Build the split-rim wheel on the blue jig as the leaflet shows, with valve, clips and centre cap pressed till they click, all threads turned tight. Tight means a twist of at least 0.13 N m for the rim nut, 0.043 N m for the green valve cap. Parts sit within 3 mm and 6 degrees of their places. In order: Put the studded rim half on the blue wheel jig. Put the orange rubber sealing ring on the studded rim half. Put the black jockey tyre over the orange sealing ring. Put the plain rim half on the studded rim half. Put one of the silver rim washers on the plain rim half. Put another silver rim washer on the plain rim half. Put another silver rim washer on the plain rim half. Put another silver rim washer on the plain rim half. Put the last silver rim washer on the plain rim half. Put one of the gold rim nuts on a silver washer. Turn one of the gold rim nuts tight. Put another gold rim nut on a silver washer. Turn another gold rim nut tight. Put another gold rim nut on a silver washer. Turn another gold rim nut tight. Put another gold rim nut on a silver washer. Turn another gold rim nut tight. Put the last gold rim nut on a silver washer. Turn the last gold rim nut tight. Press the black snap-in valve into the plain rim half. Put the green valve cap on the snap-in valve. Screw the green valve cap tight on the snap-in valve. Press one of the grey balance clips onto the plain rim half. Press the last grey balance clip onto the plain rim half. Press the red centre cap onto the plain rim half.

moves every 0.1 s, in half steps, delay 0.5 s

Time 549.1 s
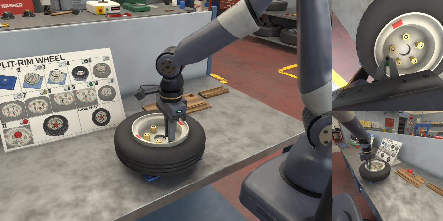C529 R502620428500600501480499598011e563506411

R502504499498612501500
R503504498498612501500
R503504498498612501500
R503504498498612501500
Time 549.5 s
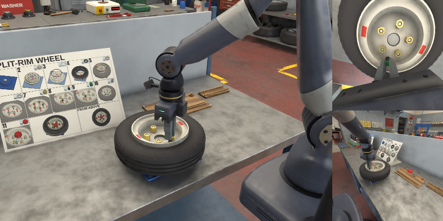C529 R502620429501600501550499586011e563506411

R502504499500612500500
R502502499500612500500
R502502499498612501500
R502502499498612501500
